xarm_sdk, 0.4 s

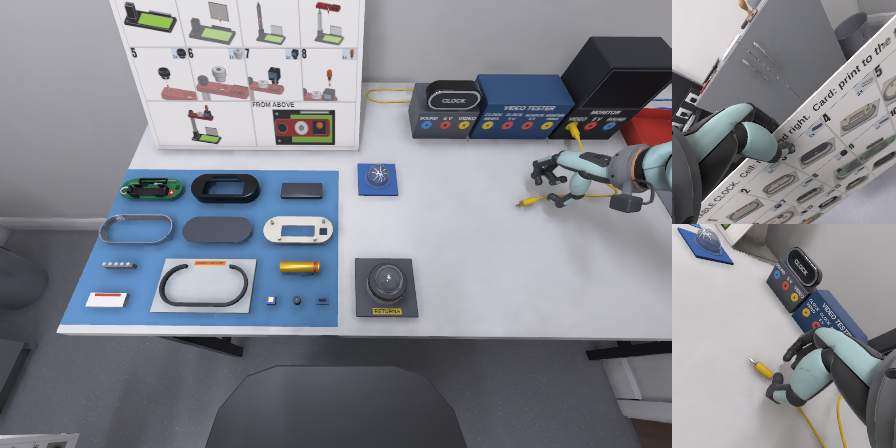R 480 -370 833, -4 11 -99, 94 33 0, 12, tips 14 23 91, 15 57 91, 5 37 62. L -127 631 732, -1 -1 -100, -1 -100 1, 0, tips 12 -38 103, 15 -47 104, 3 -48 105. Base. Head 0 49. Camera 178 0 1267, 48 0 -88, 0 -100 0
right.set_servo_cartesian([479.7, -369.5, 833.4, 180.0, -6.4, 109.3])
right.set_gripper_position(122)
right.move_thumb(14.4, 22.6, 90.8)
right.move_index(14.6, 56.7, 91.4)
right.move_middle(4.9, 36.9, 62.3)
left.set_servo_cartesian([-126.8, 631.0, 731.9, 179.3, 0.3, -0.3])
left.set_gripper_position(0)
left.move_thumb(12.0, -37.8, 103.1)
left.move_index(14.9, -47.0, 103.6)
left.move_middle(3.1, -47.6, 104.5)
base.move(0.0, 0.0, 0.0)
head.move(0.0, 48.8)

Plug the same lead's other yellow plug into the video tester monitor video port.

right.set_servo_cartesian([479.9, -367.4, 825.2, 180.0, -6.4, 108.8])
right.set_gripper_position(125)
right.move_thumb(14.5, 21.9, 90.8)
right.move_index(14.6, 56.6, 91.4)
right.move_middle(4.9, 36.9, 62.2)
left.set_servo_cartesian([-127.0, 631.0, 732.6, 179.4, 0.3, -0.3])
left.move_thumb(16.5, -61.1, 90.8)
left.move_index(17.0, -29.7, 94.6)
left.move_middle(3.7, -39.9, 100.9)
base.move(0.0, 0.1, 0.0)
